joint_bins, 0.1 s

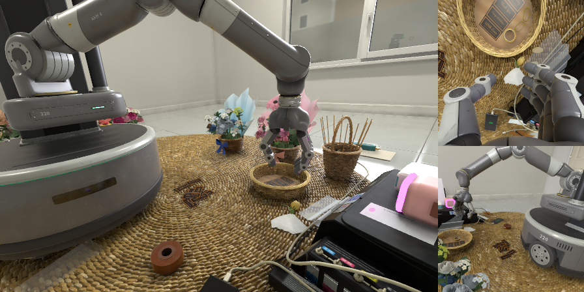R joints -42 64 3 63 -17 63 1, 557 496 177, -3 3 -100, 90 44 -2, 54, tips 0 -43 176, 30 34 178, 0 34 178, -30 34 178. Torso joints 130. Camera 863 -30 430, -73 61 -31, 66 75 -6

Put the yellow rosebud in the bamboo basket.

128 140 126 113 129 131 132 82 128 134 127 128 124 127 128 124 127 128 124 127 128
